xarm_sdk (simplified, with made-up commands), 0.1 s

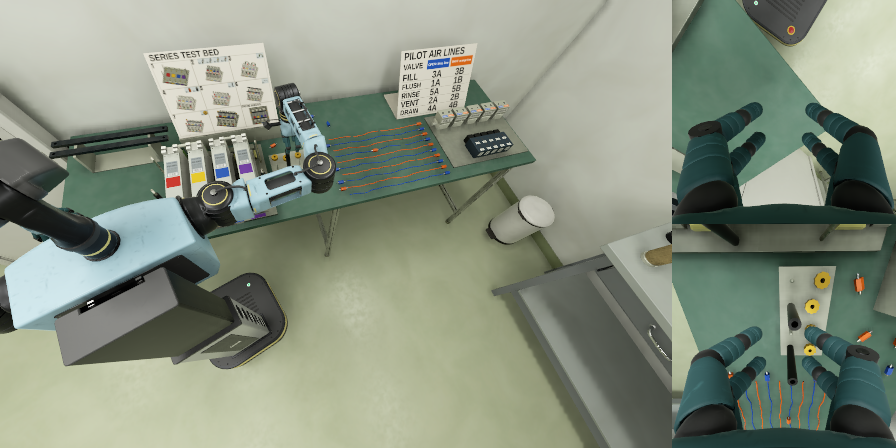R 326 -567 161, -1 1 -100, 96 -27 -1, 42, tips 19 -30 131, 19 29 131, -19 28 131, -19 -29 131. L 339 195 165, 0 0 -100, -53 85 0, 43, tips 19 29 131, 19 -30 131, -19 -29 131, -19 29 131. Base. Camera -337 -260 966, 31 -30 -90, -55 -83 9
right.set_servo_cartesian([326.4, -567.1, 161.4, -179.4, -0.7, 74.4])
right.set_gripper_position(321)
right.move_thumb(18.9, -29.6, 131.2)
right.move_index(18.6, 28.7, 131.0)
right.move_middle(-18.6, 28.2, 130.7)
right.move_ring(-18.6, -28.6, 130.9)
left.set_servo_cartesian([338.9, 194.9, 165.2, 179.9, -0.2, -148.2])
left.set_gripper_position(326)
left.move_thumb(18.6, 29.5, 131.1)
left.move_index(18.6, -29.6, 131.2)
left.move_middle(-18.6, -28.9, 131.3)
left.move_ring(-18.6, 28.7, 131.0)
base.move(0.0, 0.0, 0.0)

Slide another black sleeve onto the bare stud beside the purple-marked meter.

right.set_servo_cartesian([318.8, -630.3, 155.9, -179.8, -0.2, 74.4])
right.set_gripper_position(316)
right.move_thumb(18.9, -29.2, 131.2)
right.move_index(18.6, 28.4, 131.0)
right.move_middle(-18.6, 27.8, 130.4)
right.move_ring(-18.6, -28.0, 130.6)
left.set_gripper_position(324)
left.move_thumb(18.6, 29.8, 131.1)
left.move_index(18.6, -29.8, 131.2)
left.move_middle(-18.6, -29.0, 131.3)
left.move_ring(-18.6, 28.6, 131.0)
base.move(0.0, 0.1, 0.0)
